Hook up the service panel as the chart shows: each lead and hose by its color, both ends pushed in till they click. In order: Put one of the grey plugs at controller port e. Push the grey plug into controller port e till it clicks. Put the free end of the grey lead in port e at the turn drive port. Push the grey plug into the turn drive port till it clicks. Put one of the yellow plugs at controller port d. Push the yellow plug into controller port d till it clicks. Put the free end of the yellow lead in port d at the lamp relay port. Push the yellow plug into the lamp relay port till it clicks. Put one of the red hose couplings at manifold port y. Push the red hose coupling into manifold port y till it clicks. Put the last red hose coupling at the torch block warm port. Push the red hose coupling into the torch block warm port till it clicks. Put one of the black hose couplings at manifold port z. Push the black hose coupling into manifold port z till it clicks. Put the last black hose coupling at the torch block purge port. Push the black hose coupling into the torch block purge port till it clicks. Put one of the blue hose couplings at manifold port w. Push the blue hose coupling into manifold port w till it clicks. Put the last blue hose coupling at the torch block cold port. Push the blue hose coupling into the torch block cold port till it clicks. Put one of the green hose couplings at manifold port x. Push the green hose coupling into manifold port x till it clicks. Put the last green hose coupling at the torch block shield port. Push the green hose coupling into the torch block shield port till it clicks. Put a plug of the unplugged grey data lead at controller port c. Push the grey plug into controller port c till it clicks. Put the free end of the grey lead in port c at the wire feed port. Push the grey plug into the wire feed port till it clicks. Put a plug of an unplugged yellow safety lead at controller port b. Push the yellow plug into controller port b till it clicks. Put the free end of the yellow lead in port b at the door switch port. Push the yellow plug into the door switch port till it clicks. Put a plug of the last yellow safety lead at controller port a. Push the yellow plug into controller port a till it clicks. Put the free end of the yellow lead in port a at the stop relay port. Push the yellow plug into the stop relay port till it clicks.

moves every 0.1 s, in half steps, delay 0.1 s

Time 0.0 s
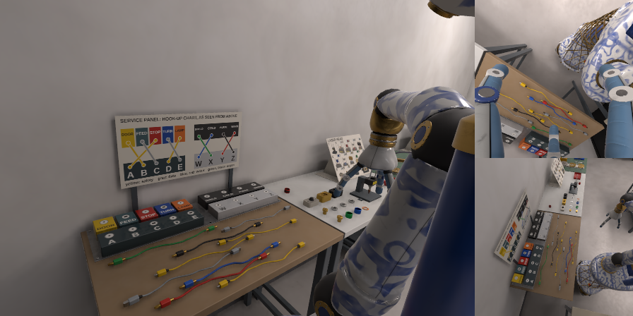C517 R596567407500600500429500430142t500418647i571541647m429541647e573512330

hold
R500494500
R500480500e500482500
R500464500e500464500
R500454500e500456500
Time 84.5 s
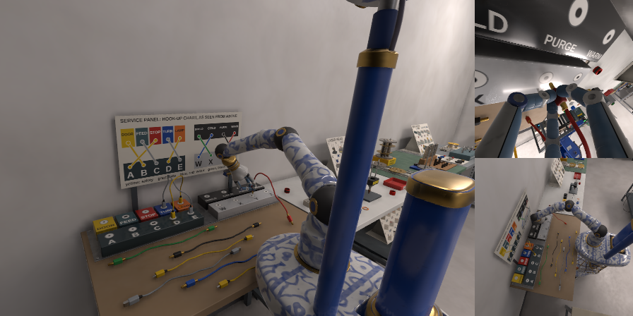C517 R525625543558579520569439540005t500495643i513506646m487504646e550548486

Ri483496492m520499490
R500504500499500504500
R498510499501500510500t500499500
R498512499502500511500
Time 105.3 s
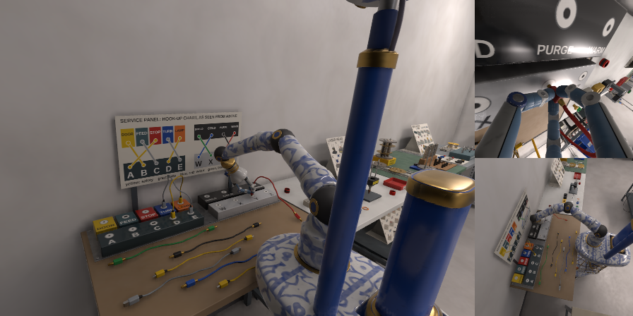C517 R524629544559579519576438520008t500493644i511506647m486507646e547550486

R503500499498500503500i494499497m506498497
R504494501494500513500i500501500m500501500
R506490502492500523500t500499500i501501500m499501500e548484508
R506484502490502529500t500498500i501501500m499501500
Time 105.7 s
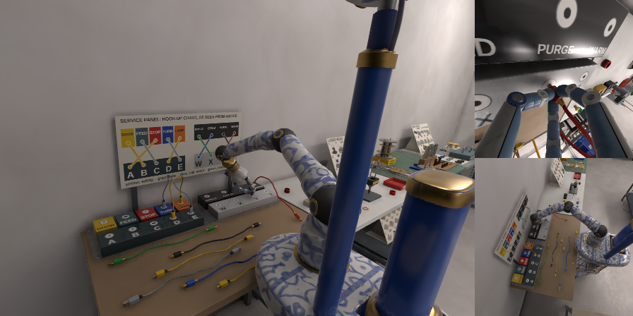C517 R525628544554583517580444522010t500492644i513506647m485507646e552548486

R508482503488502533500t500497500i501502500m499502500
R511482502487502534500t500495500i503503500m497503500
R511484502488502533500m497502500
R506488502493500522500t500495501m499501500
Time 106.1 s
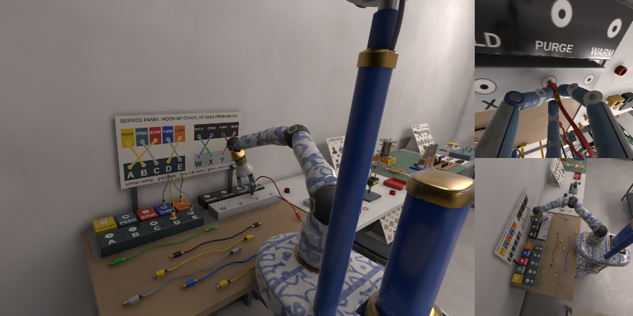C517 R526625544532594508591467525017t500488644i515508647m483510646e565544487

R502496501497500508500t500495502m501500500
Rt500495502
hold
hold
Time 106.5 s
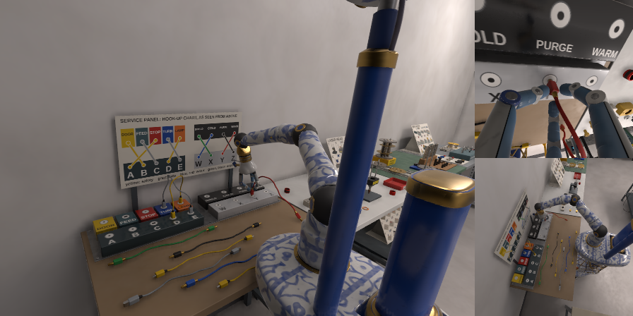C517 R526624544526596506593473525022t500482646i517509647m483510646e567544487

Rt500505500i495497499m504498500
Rt500505500
Rt500505500i495498500m504498500
Rt500505500i496498500m504497500
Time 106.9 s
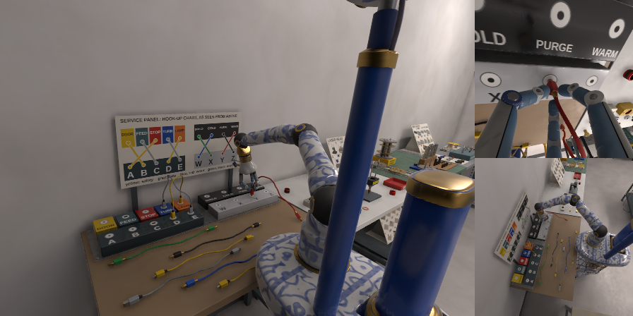C517 R526624544526596506593473525014t500486646i513507646m486508647e567544487

Rt500505500i496498500m504497500
Rt500505500i495497500m504497500
Rt500499500m505497500
Rt500506497i492496496m508495496
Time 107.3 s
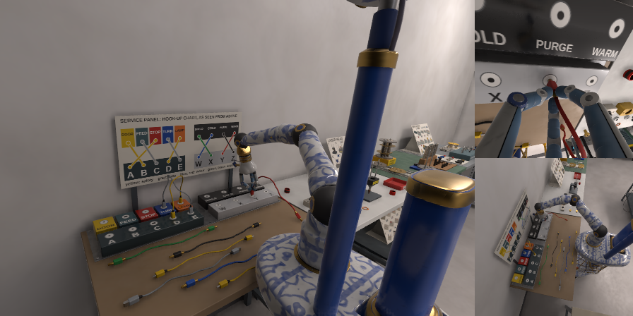C517 R526624544526596506593473525007t500490647i510506648m488507648e567544487

R498506499t500508497i491495495m510495495
R498512499t500507497
R497516498
R497520498
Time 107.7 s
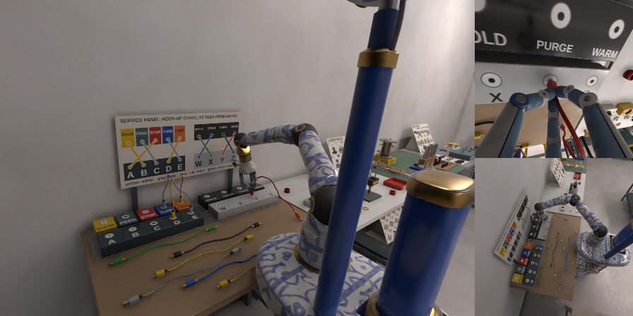C517 R526624544526596507593473525003t500494645i509505647m490506647e567544487

R497524498
R497528498
R497528498
R496526499
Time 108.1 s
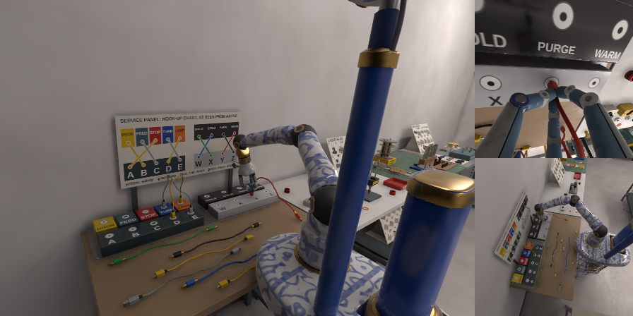C517 R525626544527596507593472525004t500495645i510507647m490507647e566545487

R496526499
R495526497
R496526495
hold
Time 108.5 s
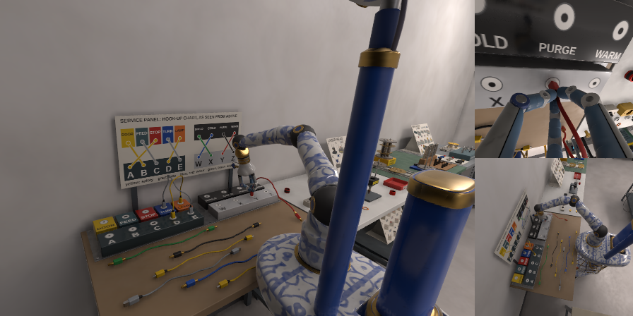C517 R525626544528596508593471525004t500496644i510509647m490509647e565545487

Rt500501500
hold
hold
R498516496t500499500i492492496m507493496
R498508496t500492502i499496498m501496498
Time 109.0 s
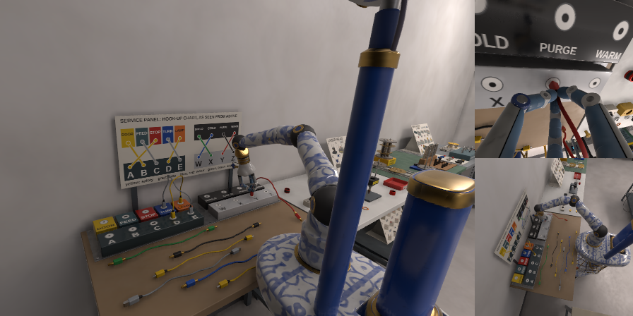C517 R525626544528596508593471525004t500496644i510509647m490509647e565545487

R498506496t500485502i506500499m494500499
R498504496t500484502i508502500m491502500
Ri508502500m492504500
R500494500i505502500
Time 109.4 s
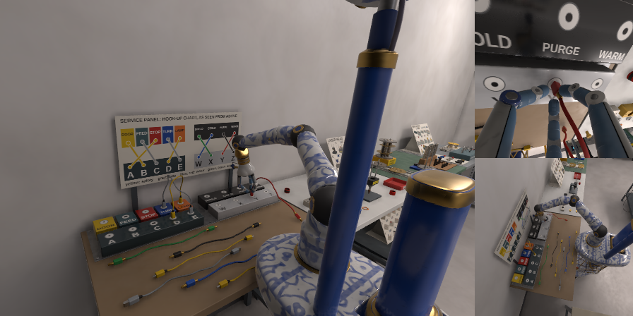C517 R524627543527596507593473525024t500480647i517510647m483510647e566545487

R494484498t500499500i502501500m498501500
R486472496
R481454489i499500500
R478440478
